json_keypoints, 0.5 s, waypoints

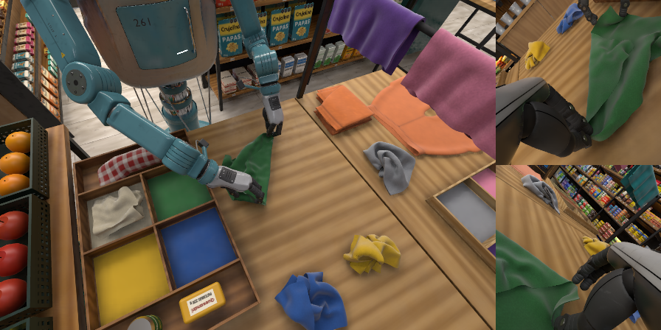R 655 60 789, 21 24 -95, 61 73 32, 50, tips 15 14 124, 21 79 125, 4 79 125. L 466 237 782, 0 0 -100, -100 1 0, 0, tips 12 -39 124, 21 -49 125, 5 -49 124. Base. Camera 889 -71 1379, -47 26 -85, 42 91 4
{"right": {"points": [630.4, 31.8, 902.8, 634.0, 35.1, 778.0, 676.3, 85.8, 799.9], "thumb": [15.2, 14.4, 124.3], "index": [20.7, 78.5, 125.5], "middle": [4.2, 79.4, 125.0]}, "left": {"points": [465.3, 237.2, 902.5, 455.7, 237.3, 782.4, 475.7, 237.2, 782.5], "thumb": [12.3, -39.2, 124.4], "index": [21.4, -48.7, 125.1], "middle": [4.8, -49.3, 124.5]}, "base": [0.0, 0.0, 0.000]}

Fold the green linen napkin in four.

{"right": {"points": [630.4, 31.8, 903.1, 633.7, 34.8, 778.1, 676.5, 86.2, 800.3], "thumb": [15.3, 13.8, 124.5], "index": [20.9, 79.0, 125.7], "middle": [4.3, 80.0, 124.7]}, "left": {"points": [465.1, 237.5, 902.5, 455.5, 237.6, 782.5, 475.5, 237.5, 782.5], "thumb": [18.6, -66.1, 112.7], "index": [18.8, -30.9, 116.8], "middle": [5.0, -42.4, 120.8]}}
